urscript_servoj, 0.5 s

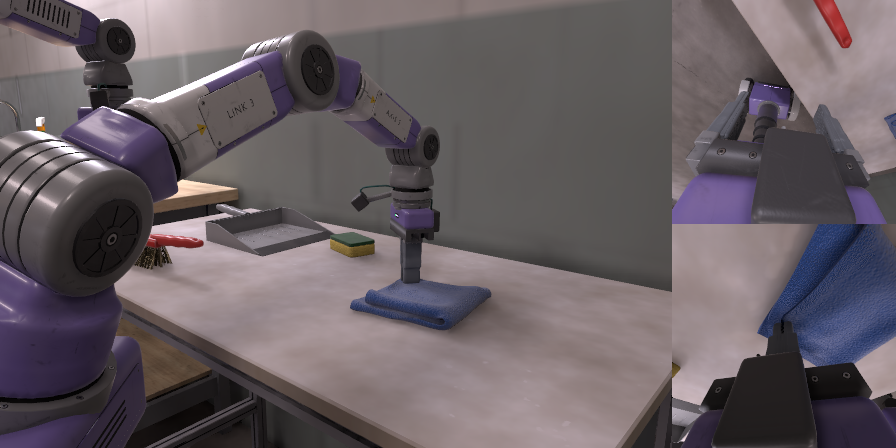R joints 24 52 -28 55 7 63 39, 483 -540 29, 0 0 -100, -99 -15 0, 2. L joints -34 46 -6 71 -14 74 34, 492 -49 199, 0 0 -100, 0 -100 0, 94. Torso joints 209. Camera -418 -394 323, 98 -2 -22, -2 -100 -1
servoj([0.4246, 0.9084, -0.4896, 0.9657, 0.1275, 1.0962, 0.6759]) # right
rq_move(248) # right
servoj([-0.5932, 0.7979, -0.1082, 1.2452, -0.2362, 1.2839, 0.5983]) # left
rq_move(0) # left
set_torso([0.209])

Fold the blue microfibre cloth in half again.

servoj([0.4166, 0.8868, -0.4935, 0.9680, 0.1225, 1.1162, 0.6765]) # right
rq_move(250) # right
servoj([-0.5933, 0.7972, -0.1082, 1.2462, -0.2363, 1.2836, 0.5983]) # left
